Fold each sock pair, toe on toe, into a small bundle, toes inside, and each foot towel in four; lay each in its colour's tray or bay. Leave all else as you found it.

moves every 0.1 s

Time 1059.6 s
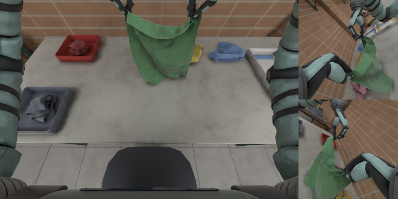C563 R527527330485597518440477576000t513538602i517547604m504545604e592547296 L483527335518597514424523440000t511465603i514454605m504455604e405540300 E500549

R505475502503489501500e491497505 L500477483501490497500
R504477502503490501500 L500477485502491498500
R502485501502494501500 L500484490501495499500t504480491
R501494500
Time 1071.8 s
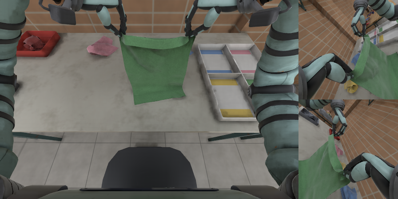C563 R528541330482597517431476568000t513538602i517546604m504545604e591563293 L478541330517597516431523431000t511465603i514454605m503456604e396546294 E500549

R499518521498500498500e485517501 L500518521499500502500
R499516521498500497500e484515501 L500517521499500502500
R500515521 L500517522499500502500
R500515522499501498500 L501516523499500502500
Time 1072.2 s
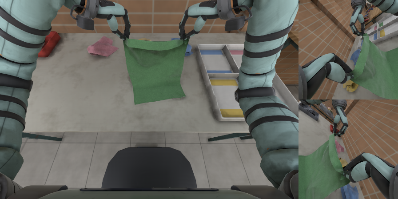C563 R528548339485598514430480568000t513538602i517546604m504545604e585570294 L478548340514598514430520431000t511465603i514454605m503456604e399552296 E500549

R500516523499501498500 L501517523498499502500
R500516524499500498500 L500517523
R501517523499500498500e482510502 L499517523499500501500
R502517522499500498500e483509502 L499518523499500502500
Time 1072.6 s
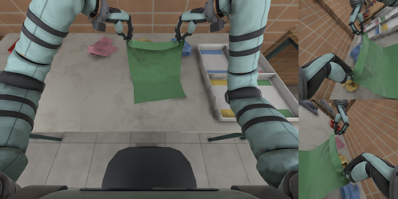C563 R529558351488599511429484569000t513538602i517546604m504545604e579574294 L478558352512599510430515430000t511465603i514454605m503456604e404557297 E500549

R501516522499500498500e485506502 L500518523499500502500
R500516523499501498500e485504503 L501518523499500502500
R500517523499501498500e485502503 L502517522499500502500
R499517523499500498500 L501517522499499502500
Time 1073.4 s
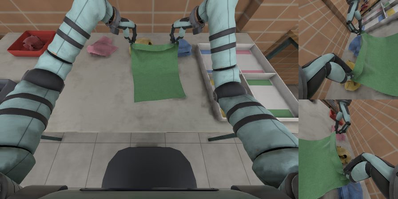C563 R529572369493600506429491570000t513539602i517547604m504545604e569574296 L478573369506600505429508430000t511465603i514454605m503456604e415561300 E500549

hold
hold
hold
hold
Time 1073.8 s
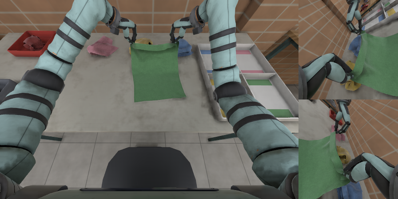C563 R529572370493600507429491570000t513539602i517547604m504545604e569574297 L478573370506600506429509430000t511465603i514454605m503456604e415561301 E500549

L500499500
R500498499 L500499500
L500498500
R500498499
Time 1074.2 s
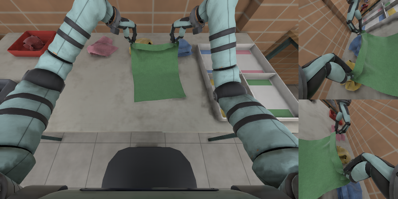C563 R529572370493600507429491570000t513539602i517547604m504545604e569574297 L478573370506600506429509430000t511465603i514454605m503456604e416561301 E500549

hold
hold
R502499492500499499500 L500499489500499500500
R504499485499498499500 L501499480499498501500
R504498482499497499500 L502498478499498501500
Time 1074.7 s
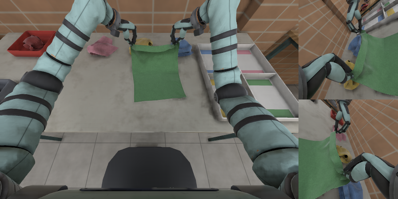C563 R530572367494600506428492569000t513539602i517547604m504545604e571575296 L478573366506600506430508429000t511465603i514454605m503456604e413562300 E500549

R504497482499497499500 L503497478499498501500
R504498483498498499500 L503497478499498501500e496504497
R504498483498498499500 L504498479498498501500
R503501480499498498500e505507495 L505502477498498501500
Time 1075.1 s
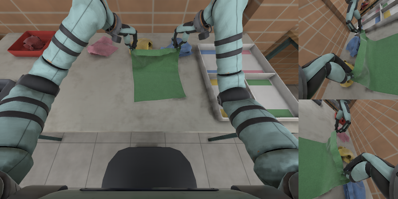C563 R531572359496600504426494566000t513539602i517547604m504545604e574577294 L480573357504600504433506426000t511465603i514454605m503456604e410563298 E500549

R503505479498498498500 L505505476498498502500
R504506479498498498500 L505506476498499502500
R505507479498498498500 L506507476498499501500
R505508478 L506506476498499501500
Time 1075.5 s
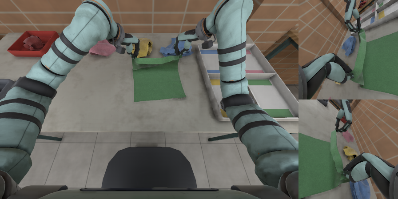C563 R533575350499600502424497564000t513539602i517547604m504546604e579581290 L482576346502600502435503424000t511465603i514454605m503456604e407564297 E500549

R505508478498499499500 L505506476498499502500
R504510478498498499500e507512489 L503509478498499501500
R503514480 L502513480
R503516482 L502515481
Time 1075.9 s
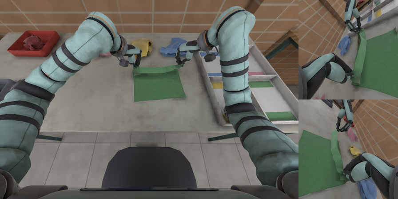C563 R534581341500600501422499563000t513539602i517547604m504546604e583587284 L483581337500600500436501423000t511465603i514454605m503456604e405566295 E500549

R503515482 L502515480500499500500
R503515481 L503514480
R503515481500499500500 L503513480e500514493
R501499500500500500500 L500497501500500500500e501500501
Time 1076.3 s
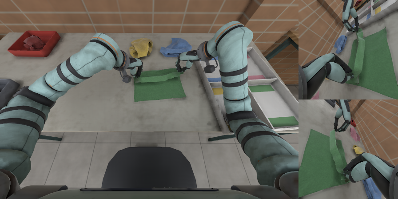C563 R535585337500600501422499563000t513539602i517547604m504546604e585591280 L484588329501600501436501423000t511465603i514454605m503456604e404572292 E500549

R501499500
hold
hold
hold
L501498500
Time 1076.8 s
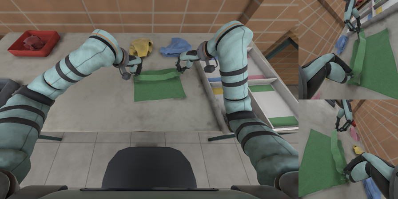C563 R535585337500600501422499563000t513539602i517547604m504546604e585591280 L484586331501600501437501423000t511465603i514454605m503456604e404570293 E500549

Re507495501
Re512491501
Re512491500
hold
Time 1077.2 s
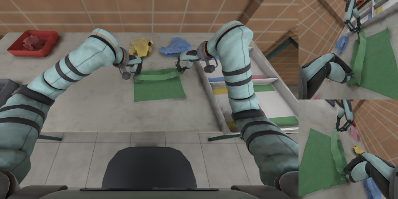C563 R535585336500600501423499563000t513539602i517547604m504546604e589588279 L484585331501600501436501423000t511465603i514454605m503456604e403569293 E500549

hold
hold
hold
hold
R500498499e515487501
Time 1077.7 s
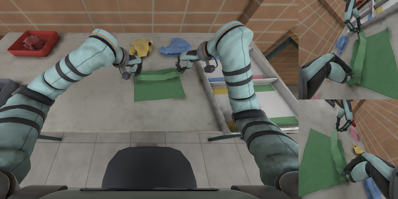C563 R535585336500600501423499563000t513539602i517547604m504546604e590588279 L484586331501600501436501423000t511465603i514454605m503456604e404570293 E500549

Re532470501
Re536461501
Re533457500
Re528455500
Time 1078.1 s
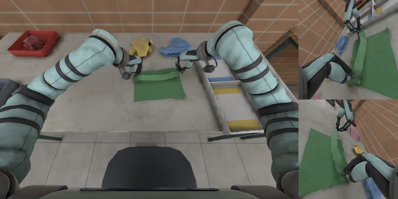C563 R535585336500600501423500563000t513539602i517547604m504546604e604572279 L484585331501600501436501423000t511465603i514454605m503456604e404570293 E500549

Re522454500
Re517454500
Re511455500
Re507457500
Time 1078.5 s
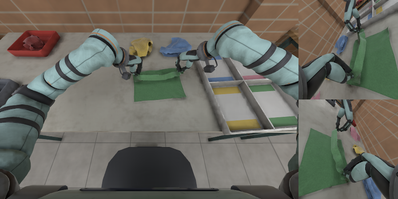C563 R535585336500600501423499563000t513539602i517547604m504546604e612551279 L484586331501600501436501423000t511465603i514454605m503456604e404570293 E500549

Re503459501
Re501471501
hold
hold
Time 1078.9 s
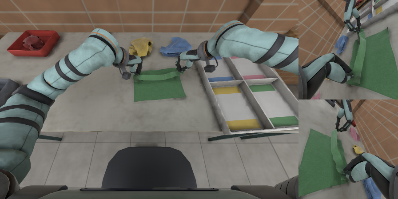C563 R535585336500600501423499563000t513539602i517547604m504546604e614539279 L484585331501600501436501423000t511465603i514454605m503456604e404569293 E500549

hold
hold
hold
Le497493501
Le490475503
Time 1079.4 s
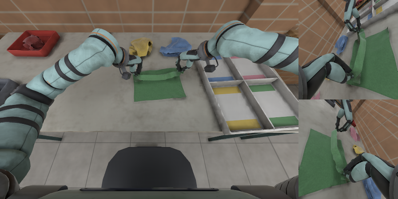C563 R535585336500600501423499563000t513539602i517547604m504546604e613539279 L484585331500600501437501423000t511465603i514454605m503456604e403568293 E500549

Le486461505
L500498498e487457505
Le491456504
Le494456502
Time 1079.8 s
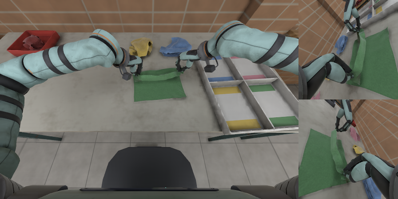C563 R535585336500600501423499563000t513539602i517547604m504546604e613539279 L484586331500600501437501423000t511465603i514454605m503456604e398550295 E500549

Le498457501
L499498499e500467500
Le501485500
hold
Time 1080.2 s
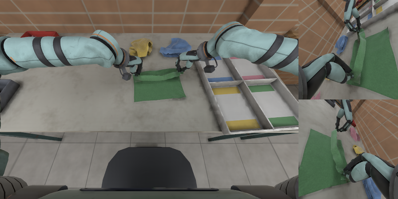C563 R535585337500600501423499563000t513539602i517547604m504546604e613539279 L484586331500600501437501423000t511465603i514454605m503456604e397536295 E500549

hold
hold
R500504494 L500504493
R501509489 L500510488
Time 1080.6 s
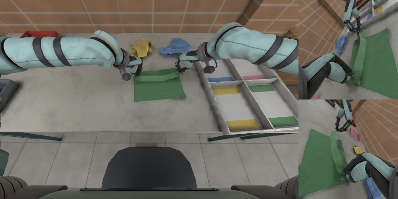C563 R535587336500600501423499563000t513539602i517547604m504546604e614539279 L484587330501600501437501423000t511465603i514454605m503456604e397537295 E500549

R500511486500499500500 L500512486499500500500
R500510487 L501511487
R501510488 L502510489
R501509489 L502510490
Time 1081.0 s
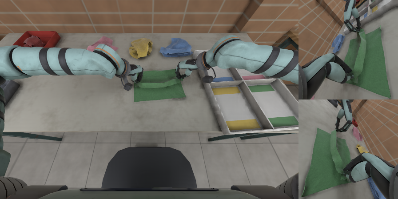C563 R535592331499600501422499563000t513539602i517547604m504546604e616541276 L485592325501600500437500423000t511465603i514454605m503456604e397540295 E500549

R501509489499500499500 L501509490
R501508489 L500508490
R500508490 L500508490
R500508491 L500508490
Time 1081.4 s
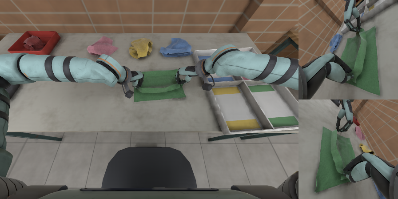C563 R536596327500600500422500563000t513539602i517547604m504546604e617543274 L485596322501600500437500423000t511465603i514454605m503456604e397543295 E500549

R500504494 L500504493
hold
R500499499
hold
hold
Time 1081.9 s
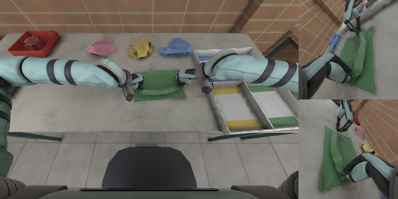C563 R536598325500600500422500563000t513539602i517547604m504546604e617543274 L485598320501600500437500423000t511465603i514454605m503456604e396544295 E500549

hold
L499499499
R499499499 L499500499
hold
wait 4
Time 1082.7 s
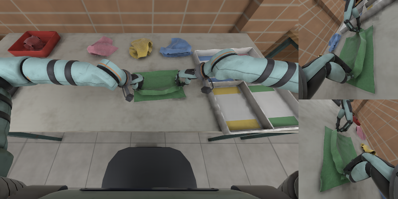C563 R536598325500600500422500563000t513539602i517547604m504546604e617544274 L485599320501600500437500423000t511465603i514454605m503456604e396545295 E500549

R500504500 L499503499
R500509501 L499508500
R500509501 L499509501
R500508500 L499509501
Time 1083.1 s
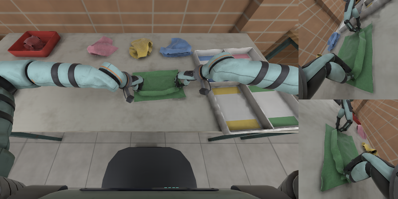C563 R536602326500600500422500563000t513539602i517547604m504546604e617546274 L485602320501600500437500423000t511465603i514454605m503456604e396547295 E500549

R499506500 L499507500
R499504499 L499504498
R500503499 L500503498
R500503499i500487495 L500503498
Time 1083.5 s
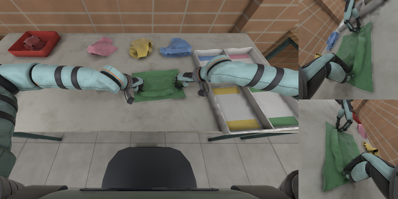C563 R536604326500600500422500563000t513539602i517547604m504546604e617547275 L485605320501600500437500423000t511465603i514454605m503456604e397549295 E500549

R501502498t502510496i500490497m500497499 L499502498t503485494i503512495m500504498
Rt501498501i501498500m500502500 L499501497t502497499i503505498m500499500
R502500498t500490503i501504501m500505501 L498501497t501507501i503496500m500493501
R503500497t500490502 L497501497t500506501i501497500m500495501
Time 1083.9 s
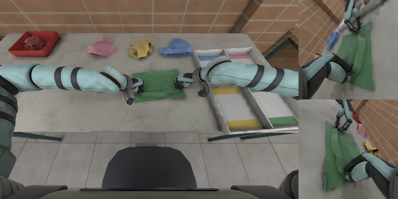C563 R536605326500600500422500563000t513536603i518548605m504548605e617548274 L485605320501600500437501423000t513465603i517452605m503454605e396550294 E500549

R503500497t500486502i500507500m500507501 L498501496t500513502i501493500m500491501
R502500496t500494501i500503500m500502500 L498500496t500511502i501496500m500494501
R502500496t500493501i499508500m500506500 L498501497t500516502i501491500m500489501
R503500496500500500500t500497500i499505500m500503500 L498501497t499511501i500495500m500492501
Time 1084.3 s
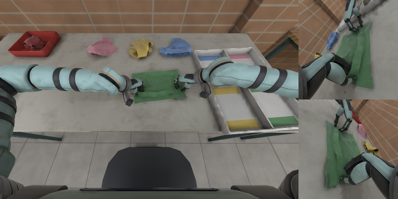C563 R538605325500600500422500563017t513525605i518555605m504554605e618547273 L484605319501600500437500423017t513474604i518444605m503445605e395550294 E500549

R503500496t500491500i499510500m500507500 L497501497t499517500i500490500m501488500
R502500497t500495500i500505500m500501500 L497500497t499513500i500494500m501492500
R502500498t500489500i500509500m500506500 L497500496t500517500i500491500m500488500
R503499498t500493500i500506500m500504500 L497500496t500514499i499493499m500491500
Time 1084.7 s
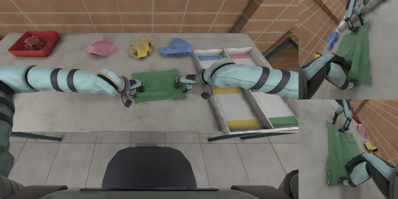C563 R539605324500600501422500563030t513518605i517562605m504560605e619547272 L483605317501600500437500423041t513488604i518436605m504435605e394549293 E500549

R503499497t500488499i500510499m500510499 L497499497t500512499i499491499m500490500
R502499497t500495499i500508499m500509499 L498499498t500499500m500493500
R501499498t500499500 Lt500493501i500500501
Ri501503500m500501500 Li500504501m499499501
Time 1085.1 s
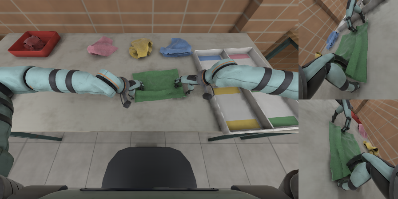C563 R540605323500600500422500563045t513512604i517571604m504569604e619546271 L482605317501600500437500423049t512490604i517430605m504428604e394549293 E500549

Ri501500501m500498501 Li500505501m499501501
Rm500497501 Li500505500m499503501
Ri500498501 Li500504500m500504501
R500497499i500497501m500498500 L499498499t500499500i501504500m500504501
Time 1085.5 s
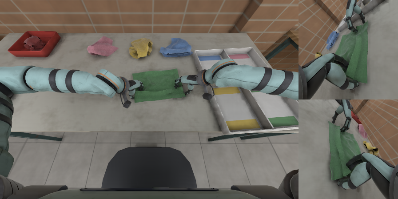C563 R540605323500600500422500563043t513513604i518570605m504566605e619546271 L482605317501600500437501423042t513487604i517434605m503431605e394549293 E500549

R500493499i500497501m500498500 L499494499m500504500
R500489499i500496500 L499490499i500501500m500503500
R500488499 L499488499i500499500
R501486498 L499486497
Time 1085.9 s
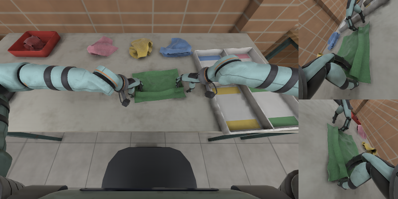C563 R540601323500600500422500563040t513513604i518566605m504565605e620544270 L482602317501600500437500423039t513487604i518436605m503434605e393547292 E500549

R504482495m500501500 L497481493
R507479493 L494476491i500499500
R508477492 L493476490
R506480493 L493479490
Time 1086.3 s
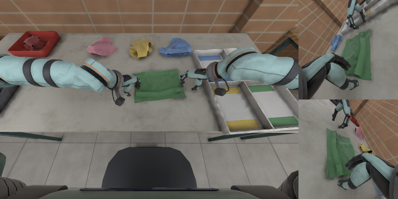C563 R543592320500600501422500563040t513513604i518565605m504566605e622538266 L479592313501600500437501423040t513487604i518435605m503434605e391540291 E500549

R503489496 L496489494
hold
L500499500
hold
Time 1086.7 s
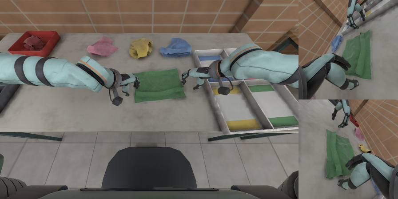C563 R543590320500600500422500563040t513513604i518565605m504566605e623536265 L479590313501600500437500423040t513487604i518435605m503434605e390538290 E500549

R498500500500502500500t500501500 L501500500500499500500
R495503504501508500500 L505503504501493500500
R492506508501514500500m500499500 L509507509501488500500
R490508511501517501500 L511510510501486500500
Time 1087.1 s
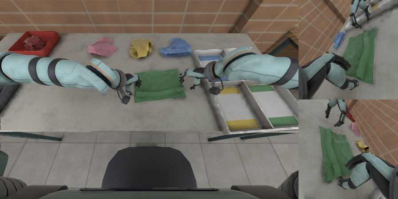C563 R541593323500600501432499574039t513513604i518565605m504565605e621538268 L482593316501600500447501415040t513487604i518435605m503434605e394540293 E500549

R489508512501517501500 L511510509501486499500m500501500e520507514
R490508511501517501500i500499500 L510509509502486499500i500501500
R490508510502517501500 L511508509502486500500
R490508509502516500500 L511508509501486500500t500499500
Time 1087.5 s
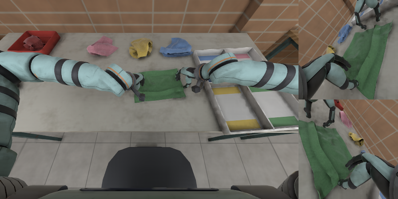C563 R537597327499600502451497587038t513514604i518565605m504565605e617544275 L486597319501600502464502407039t513487604i518435605m503435605e403543299 E500549

R492508508502514500500e487511515 L510509509501487499500
R495507505501508501500 L505509505
R498507500 L501508500501498500500
R499507498 L499508497
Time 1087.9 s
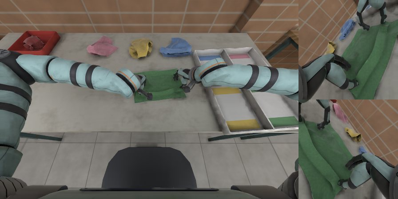C563 R535601330498600503463496593038t513514604i518565605m504565605e613548278 L489602322501600503476503403038t513486604i518436605m503435605e409546301 E500549

R499507498 L499508498
R499508499 L499508499
R499507499t500499500i500502500m500502500 L499506499t500502500i500498500m500498500
R500504497 L500503497
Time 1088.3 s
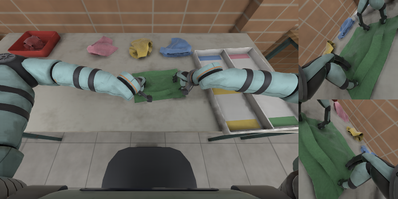C563 R535605330498600504463496593039t513514604i518565605m504566605e613551279 L489605322501600503475504403039t513486604i518435605m503434605e409549301 E500549

R500501495t500497500i500503500m500503500 L499502495t500504500i500497500m500497500
R501501495t500495500 L499501495t500505500
R501501496t501493500i500503500m500503500 L500501495t501508501i500497500m500497500
R501500496t501492500i500503500 L501501494t501509501i500497500
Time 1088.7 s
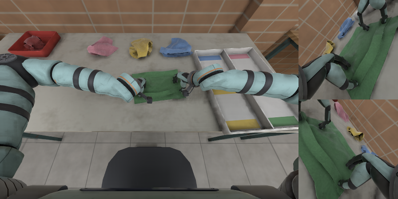C563 R535605329498600504463496593042t512513604i518568605m504568605e614551278 L489605321501600503476503403042t512486604i518432605m503432605e409549301 E500549

R501500495t501491501m500502500 L500501494t501510501m500498500
R500500494t501491500i500503500m500503500 L499501494t501510500i500497500m500497500
R500500494t500492500m500503500 L499501494t501510500
R500500495t500492500i500503500m500504500 L499501494t501510499i500496500m500496500
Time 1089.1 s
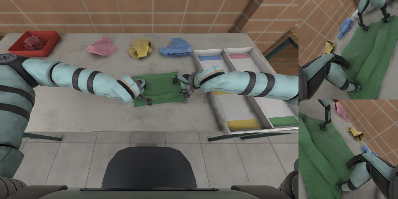C563 R536605326499600503463496593054t513505604i518572605m503572605e614550277 L489605318501600503476503403054t513495605i518429605m503429605e409549301 E500549

R500500495t500492500i500504500m500504500 L499501494t501510499i500496500m500496500
R501500494t500493500 L500501494
R501497495 L500498494m500498500
R500490497t498496499 L500491496t499503499
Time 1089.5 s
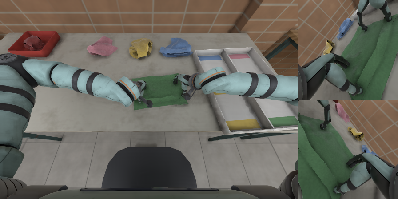C563 R536604325498600503463496593064t514498604i518575605m503575605e615550276 L489604316501600503476503403065t514503604i518425605m503425605e409549301 E500549

R500483498t499505500i500497500m500498500 L500483499t498503500
R499480498t499513501i499493500m500496500 L499480499t499494501i500503500m500502500
R499480499t500502500i500501500m500501500 L499480499t499497501i500499500m500499500
R499481499t500501500 L499480499i500501500m500501500
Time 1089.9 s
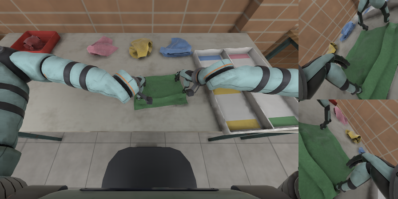C563 R536596325498600504463496593056t513504605i518572606m503574605e615545276 L489596316501600503475504403062t513500605i518426605m503425605e409544302 E500549

R499483498 L500482500t500494500i500504500m500502499
R499490498 L500490500t500489500i499506500
L499496499t500499500i500497500m500498500
Lt500501500i500495500
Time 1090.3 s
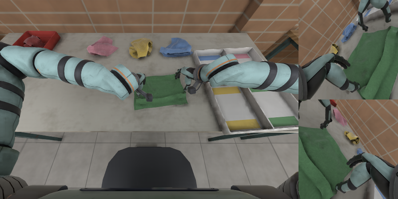C563 R536593324498600504463496593060t513503605i518575605m503576605e615543276 L488593317501600503475504403056t513495605i518427605m503426605e408540302 E500549

hold
R504497499500501499500t500503500i500496500m500496500 L497498500500502500500t500500499i500499500m500501500
R517491497500504499500t500505500i500495500m500495500 L488496505500507500500t500499500i500501500
R529487496499506500500t500508500i500492500m500492500 L480494510499511500500t500498500i500502500m500503500
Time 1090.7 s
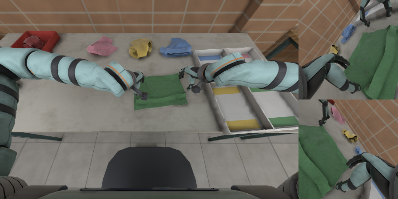C563 R541591324499600503467496594053t513506605i518571605m503572605e617541274 L485592318501600503468503405058t513496604i518425605m503426605e404540300 E500549

R533485495499507500500t500504500i500495500m500495500 L478493511499513500500t500495500i500504500
R534484495499507499500t500507500i500493500m500493500 L478493511500514500500t500499500i500501500m500501500
R535484496498507499500t500510500 L478493510500514501500t500497500i500502500m500501500
R535485496498507499500t500511500i500492500m500492500 L478493510499513501500t500492500i500506500m500504500
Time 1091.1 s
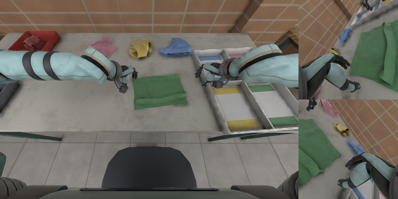C563 R555585322500600502476498597039t513513605i518565605m503565605e624531260 L477590323501600502451502413053t513493604i518428605m503427605e391539291 E500549

R535486495499506499500t500511500i500490500m500489500 L478492509499513500500t500498500i500502500m500503500
R536488494499506500500t500509500m500489500 L478491509500514500500t500495500i500504500
R534495495499506500500t500504500i500494500m500495500 L478493510500514500500t500501500i500499500m500501500
R532501498500506499500t500504500i500494500m500494500 L478493510499513500500i500501500
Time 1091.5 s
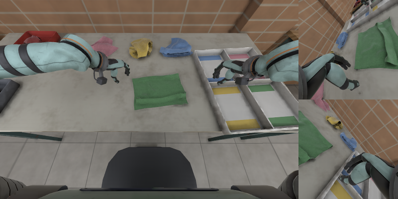C563 R572581320500600500486500599017t513524605i518555606m503554605e627523246 L466586329501600501432501426045t513489605i518431605m503430605e382536283 E500549

R532505500500506499500t500501500i500498500m500499500 L478494511499513501500t500497500i500503500m500502500
R531505500500506500500t500507498i500496499m500497499 L481495510500512501500t500501500i500501500m501500500
R530504498500506500500t500503500i500496500m500496500 L490497505500507500500t500501500m500502500
R529504497500506499500t499504500i500495500m500495500 L497498500t500501500
